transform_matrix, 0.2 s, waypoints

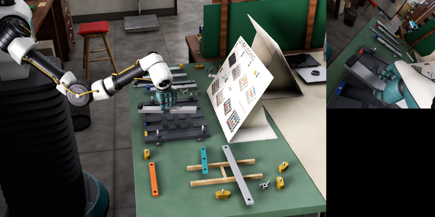R 561 -331 68, 3 -3 -100, 31 95 -2, 23, tips 16 29 124, 20 68 125, 4 67 125, -12 66 121, -28 63 109. Base. Camera 282 -1669 877, 17 84 -51, 97 -23 -5
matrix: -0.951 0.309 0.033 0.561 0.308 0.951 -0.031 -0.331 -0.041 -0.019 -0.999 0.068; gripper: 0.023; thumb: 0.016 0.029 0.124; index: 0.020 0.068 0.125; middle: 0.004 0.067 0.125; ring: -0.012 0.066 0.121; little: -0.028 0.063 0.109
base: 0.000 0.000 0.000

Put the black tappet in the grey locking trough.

matrix: -0.936 0.348 0.052 0.549 0.348 0.937 -0.019 -0.345 -0.055 0.001 -0.998 0.087; gripper: 0.008; thumb: 0.020 0.070 0.103; index: 0.020 0.043 0.116; middle: 0.005 0.055 0.120; ring: -0.012 0.061 0.120
